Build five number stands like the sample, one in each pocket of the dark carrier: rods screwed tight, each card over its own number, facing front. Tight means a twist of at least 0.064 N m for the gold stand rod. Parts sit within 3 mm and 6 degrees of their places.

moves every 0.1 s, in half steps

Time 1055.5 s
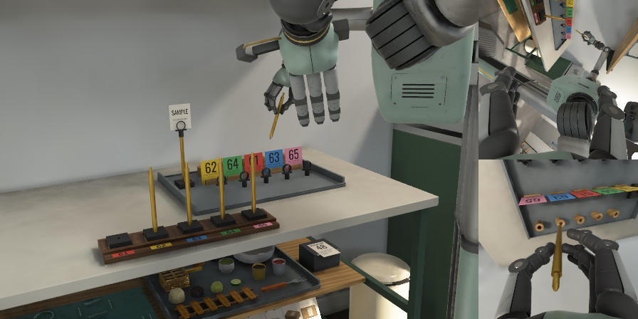C515 R532574688474597502412477458007t500487645i523522646m500512642r477522646e618499660 L527517441517547587492413549126t500576645i523426647m500426647r477426647e600463390

hold
hold
hold
B501502500
B504509500
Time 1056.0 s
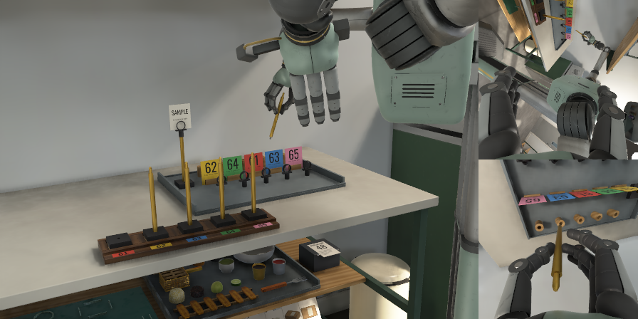C515 R532574687474597502412477458007t500487645i523522646m500512642r477522646e618499660 L527517441517547587492413549126t500576645i523426647m500426647r477426647e600463390

B509519500
B514529500
B519537500
B523546500
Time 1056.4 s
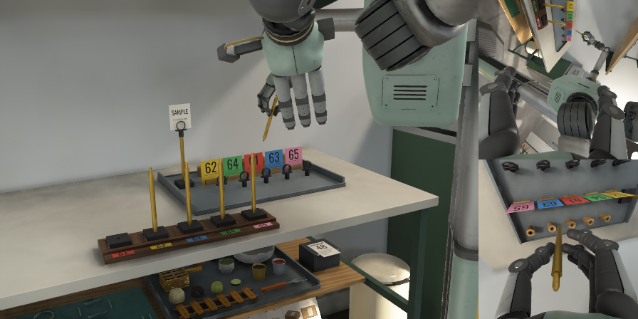C515 R524574679474596502412477458007t500487645i523522646m500512642r477522646e609499651 L519517433517547587492413549126t500576645i523426647m500426647r477426647e591463381

B526552499
B528556499
B529558500
B529559500
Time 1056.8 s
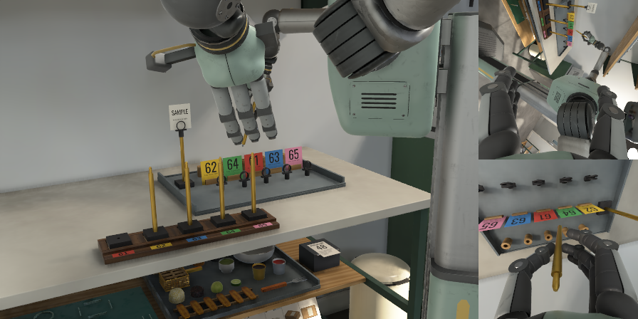C515 R504574659474597502412477458007t500487645i523522646m500512642r477522646e591499632 L499517413517547587492413549126t500576645i523426647m500426647r477426647e572463362

B529559499
R504498498 B529558499
B526553500
B524549500
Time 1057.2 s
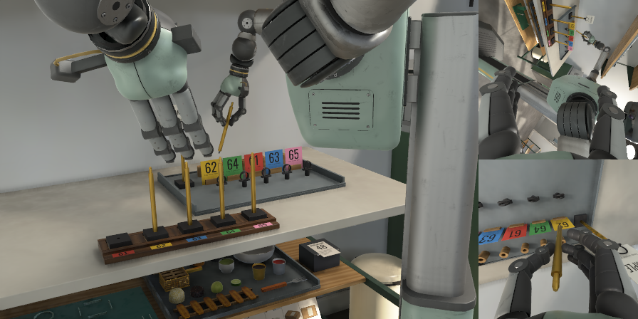C515 R485574640474597502412477458007t500487645i523522646m500512642r477522646e572499612 L480517394517547587492413549126t500576645i523426647m500426647r477426647e553463342

B520541500
R505500502500500500500 B516533500
R507500506 B512524500
B508515500
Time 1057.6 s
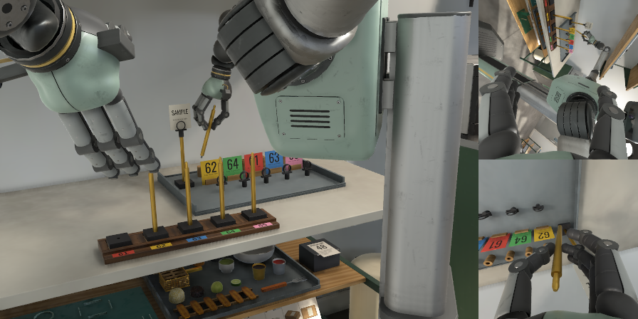C515 R474574627475597502412478458007t500487645i523522646m500512642r477522646e560499600 L468517381518547587492413549126t500576645i523426647m500426647r477426647e541463331

hold
hold
hold
hold
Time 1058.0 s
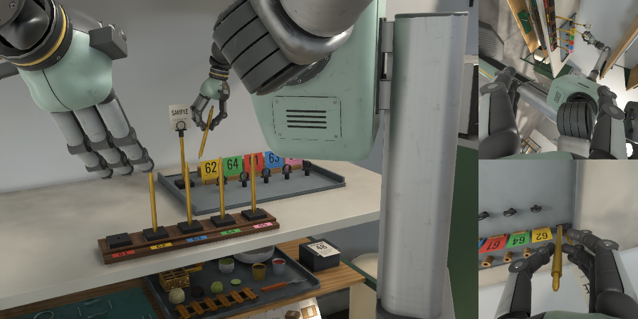C515 R473574627474597502412477458007t500487645i523522646m500512642r477522646e559499599 L468517381517547587492413549126t500576645i523426647m500426647r477426647e540463330

hold
hold
hold
hold
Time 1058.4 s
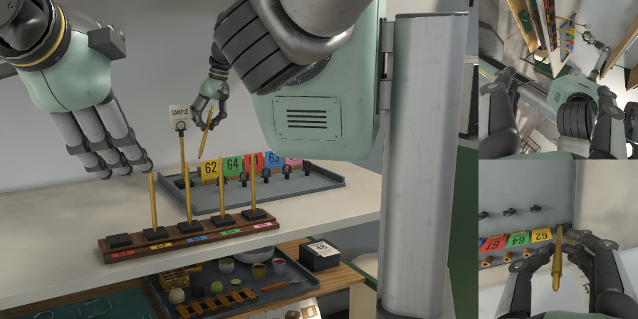C515 R472574627474597502412478458007t500487645i523522646m500512642r477522646e558499599 L467517381517547587492413549126t500576645i523426647m500426647r477426647e540463330

hold
hold
R499500494502494499500
R493500488504486498500
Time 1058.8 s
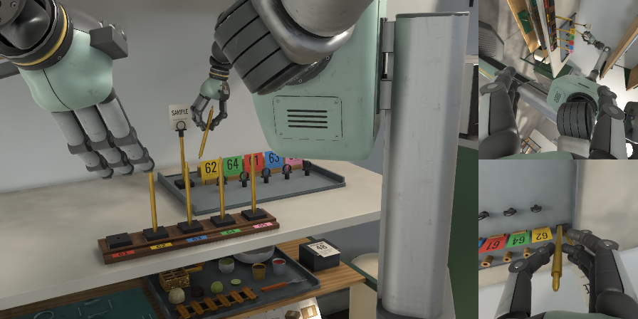C515 R473574627475597502413478457007t500487645i523522646m500512642r477522646e558499599 L467517381517547587492413549126t500576645i523426647m500426647r477426647e540463330

R484502479505474498500
R478502470510462498500
R470504461514450496500
R464506453514438496500
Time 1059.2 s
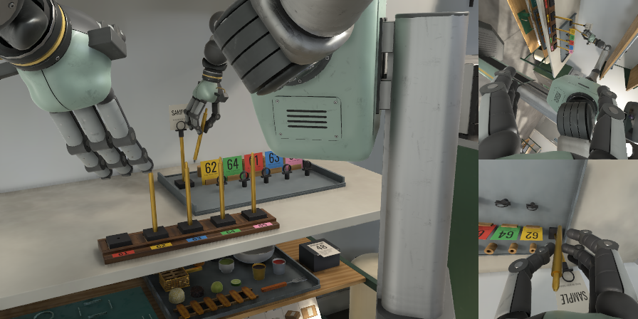C515 R468576621476597502427484433007t500487645i523522646m500512642r477522646e554497600 L467517381517547587492413549126t500576645i523426647m500426647r477426647e540463330

R459506446515428495500
R460506443515426495500
R459506446515424494500e446478497
R460508448515424494500
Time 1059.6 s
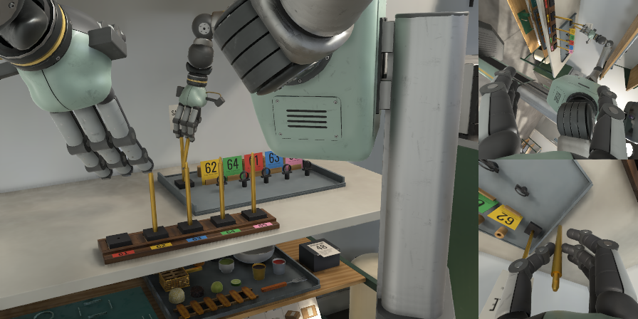C515 R458577610480598501473495404007t500487645i523522646m500512642r477522646e544494600 L467517381517547587492413549126t500576645i523426647m500426647r477426647e540463330

R456508445514424496500
R455508443514424496500
R456506445511424495500e437478486
R456506445511422495500
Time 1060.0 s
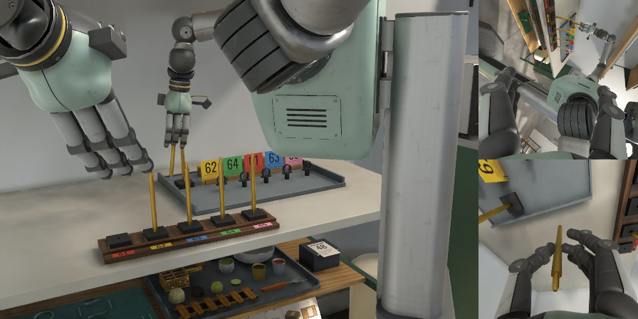C515 R448580598484599500530505405007t500487645i523522646m500512642r477522646e531490598 L467517381517547587492413549126t500576645i523426647m500426647r477426647e540463330

R457504447512422497500
R457504447512422497500
R459504446509422496500
R458504444508420494500e432480471
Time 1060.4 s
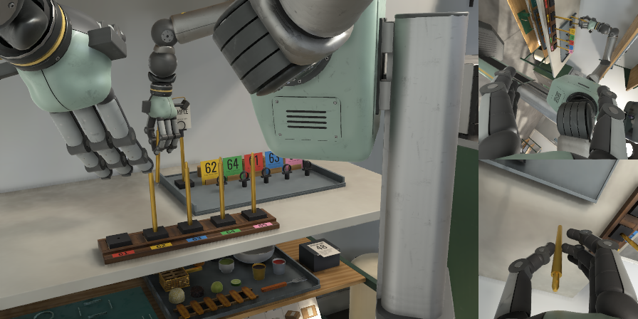C515 R439581586487599499578510438007t500487645i523522646m500512642r477522646e518487593 L467517381517547587492413549126t500576645i523426647m500426647r477426647e540463330

R459504446507422497500
R458504444507422497500
R459506446507424497500
R459506446505422498500e437502462
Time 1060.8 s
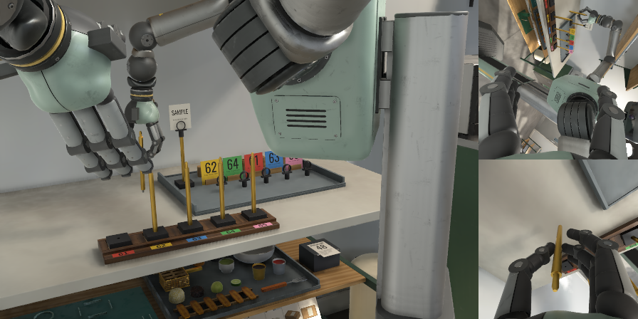C515 R429582575491600499599508493007t500487645i523522646m500512642r477522646e504484586 L467517381517547587492413549126t500576645i523426647m500426647r477426647e540463330

R470508441505418498500
R484508435505414498500
R494504431504414498500
R501504428504412498500
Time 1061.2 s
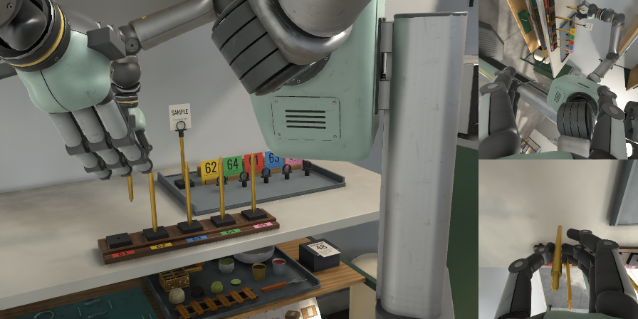C515 R424584561495600498584505553007t500487645i523522646m500512642r477522646e494483579 L467517381517547587492413549126t500576645i523426647m500426647r477426647e540463330

R506502430504412498500e471498474
R504502430501410497500
R502504431499410498500
R501504432499412498500
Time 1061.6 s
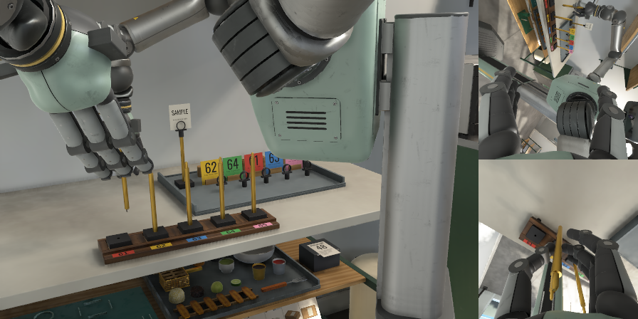C515 R424585545498600497533503594007t500487645i523522646m500512642r477522646e488481573 L467517381517547587492413549126t500576645i523426647m500426647r477426647e540464330

R502504431499410498500
R502504431499412498500
R501502434500416500500
R499502439498422501500
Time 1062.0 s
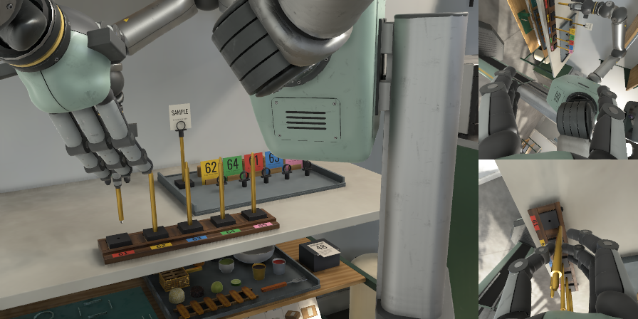C515 R424587530502600497468503595007t500487645i523522646m500512642r477522646e481478564 L467517381517547587492413549126t500576645i523426647m500426647r477426647e540464330

R502510460497446499500
R503518477497470499500
R502518495498488501500
R501510502
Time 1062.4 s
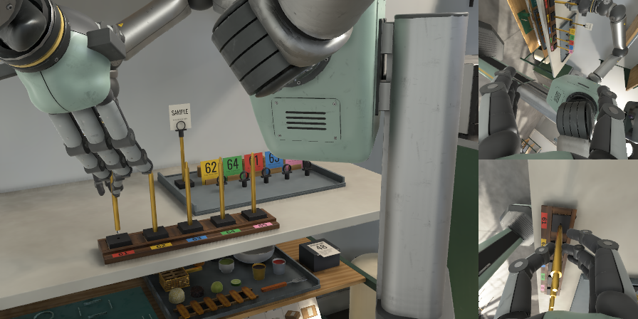C515 R423590523503600497443504582007t500487645i523522646m500512642r477522646e477478559 L467517380517547587492413549126t500576645i523426647m500426647r477426647e540464330

R503504503
R503502503500500500500
R504500500
hold
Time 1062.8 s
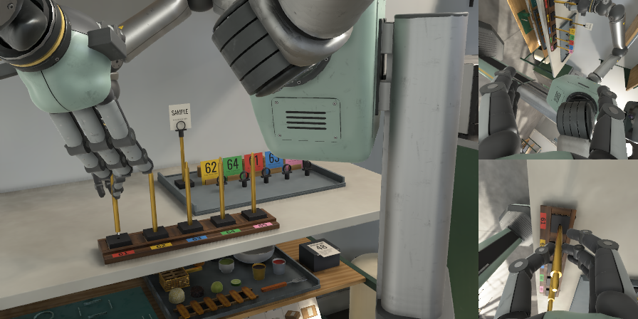C515 R423591524503600497443504582007t500487645i523522646m500512642r477522646e477479559 L467517381517547587492413549126t500576645i523426647m500426647r477426647e540464330

hold
hold
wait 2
R504500505
hold
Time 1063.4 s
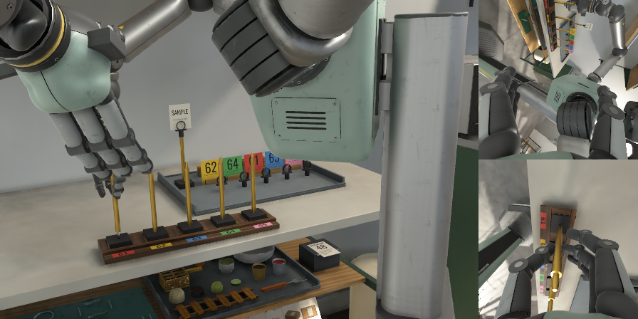C515 R424591524503600497443504582007t500487645i523522646m500512642r477522646e477479560 L467517381517547587492413549126t500576645i523426647m500426647r477426647e540464330

hold
hold
hold
R503500501
R502502499
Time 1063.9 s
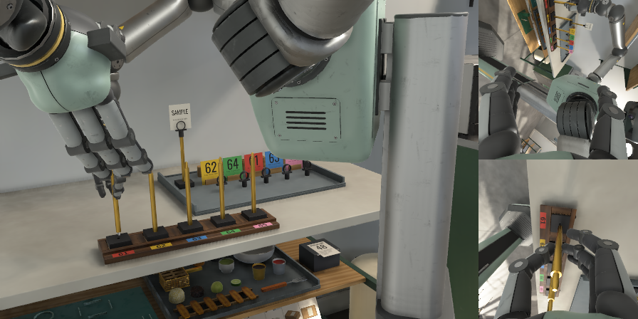C515 R424591524503600497443504582007t500487645i523522646m500512642r477522646e477479560 L467517381517547587492413549126t500576645i523426647m500426647r477426647e540464330

R502506499
R503506501
hold
R501500502
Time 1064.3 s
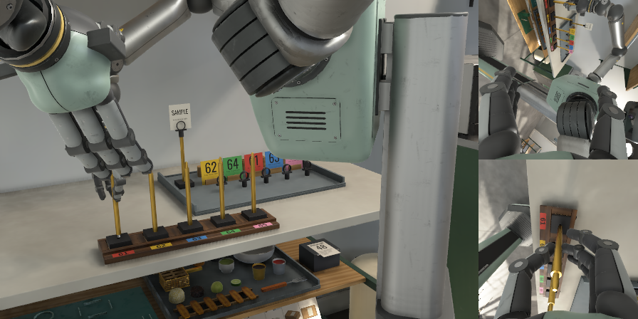C515 R424592524503600497443504582007t500487645i523522646m500512642r477522646e477480559 L467517381517547587492413549126t500576645i523426647m500426647r477426647e540464330

R503502501
hold
R503502501
R503504501
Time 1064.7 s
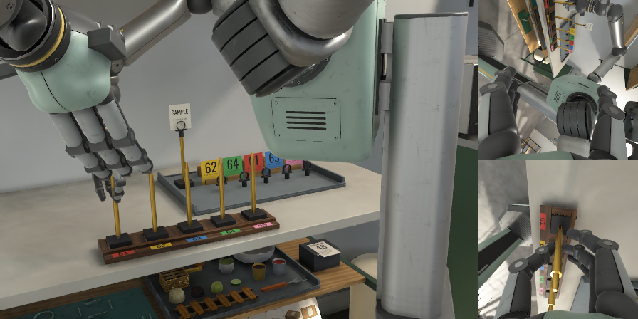C515 R424593524503600497443504582007t500487645i523522646m500512642r477522646e477480559 L467517381517547587492413549126t500576645i523426647m500426647r477426647e540464330

R503504501
R503502501
R503502501
hold
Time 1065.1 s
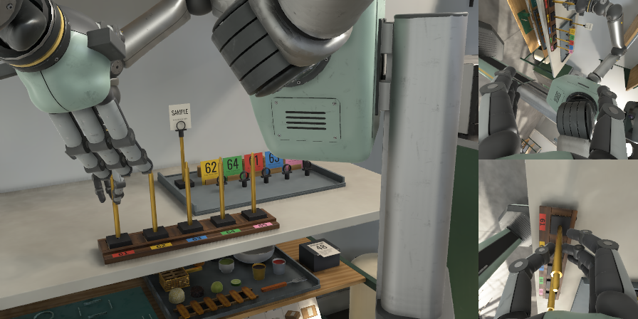C515 R423594524503600497443504582007t500488645i523522646m500512642r477522646e477481559 L467517381517547587492413549126t500576645i523426647m500426647r477426647e540464330

hold
R505500502500516500500
R503500503500536500500
R503500503500566500500
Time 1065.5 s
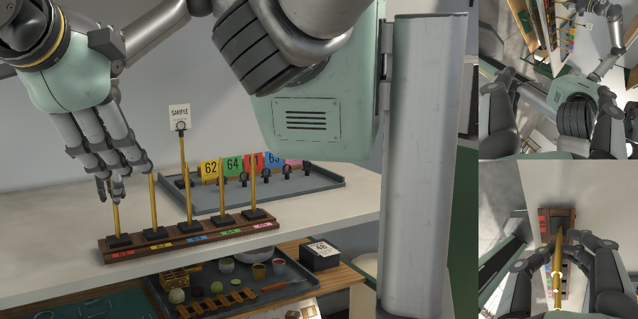C515 R423594524502600496459504591007t500488645i523522646m500512642r477522646e477482560 L467517380517547587492413549126t500576645i523426647m500426647r477426647e540464330

R504500500500594500500
R504500500500606500500
R503500501500610500500e505522515
R503500501500608500500
